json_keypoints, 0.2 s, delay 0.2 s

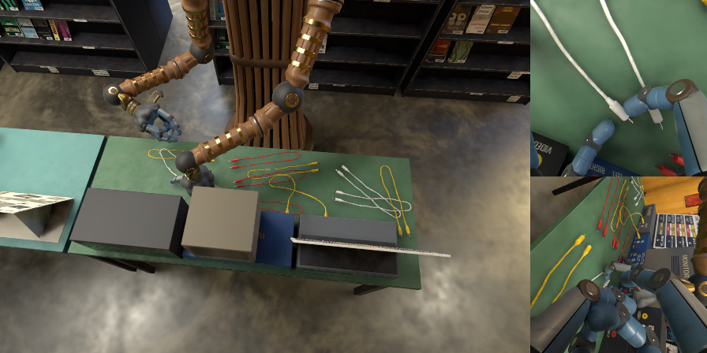R 437 -337 949, 36 85 -38, 85 -14 50, 0, tips 0 17 153, 17 0 179, 0 -24 111, -18 0 179. L 620 -218 800, 0 1 -100, -97 23 1, 25, tips 0 22 162, 146 0 157, 0 -22 162, -147 0 157. Base. Camera 1098 122 2061, -41 -6 -91, -9 100 -3
{"right": {"points": [393.0, -439.5, 994.5, 428.1, -336.1, 943.7, 445.2, -338.9, 953.8], "thumb": [0.0, 16.7, 153.1], "index": [17.2, -0.1, 179.1], "middle": [-0.1, -24.4, 111.1], "ring": [-17.7, -0.2, 179.2]}, "left": {"points": [620.7, -219.0, 919.6, 598.5, -213.2, 799.7, 641.9, -223.2, 799.5], "thumb": [0.0, 22.4, 161.9], "index": [145.7, -0.2, 157.2], "middle": [0.0, -21.8, 162.0], "ring": [-146.5, 0.2, 157.0]}, "base": [0.0, 0.0, 0.000]}

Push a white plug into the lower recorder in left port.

{"right": {"points": [393.2, -439.4, 994.5, 428.4, -336.2, 943.6, 445.5, -338.9, 953.7], "thumb": [0.0, 18.6, 153.5], "index": [17.0, -0.1, 179.0], "middle": [-0.1, -25.7, 113.1], "ring": [-17.6, 0.6, 179.2]}, "left": {"points": [620.4, -218.5, 917.5, 597.6, -212.8, 797.5, 642.4, -223.2, 797.4], "thumb": [0.0, 22.8, 162.2], "index": [145.7, -0.2, 157.1], "middle": [0.3, -23.3, 162.6], "ring": [-145.6, 0.3, 157.7]}}
